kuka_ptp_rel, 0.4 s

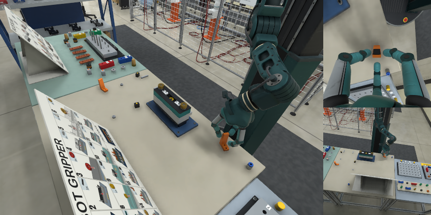R joints -74 6 80 -39 -93 -79, 233 305 55, 0 1 -100, -90 45 1, 35, tips 0 -26 153, 22 13 153, -23 13 153. Torso joints 842. Base. Camera 539 657 551, -13 -72 -68, -99 14 4

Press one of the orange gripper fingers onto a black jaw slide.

PTP_REL {A1 -0.16, A2 0.40, A3 -0.55, A4 -0.30, A5 -0.04, A6 -0.44}
GRIP(10.4)
SET_thumb({thumb_x 0.0, thumb_y 13.2, thumb_z 0.0})
SET_index({index_x -12.2, index_y -6.2, index_z 0.0})
SET_middle({middle_x 12.2, middle_y -6.3, middle_z 0.0})
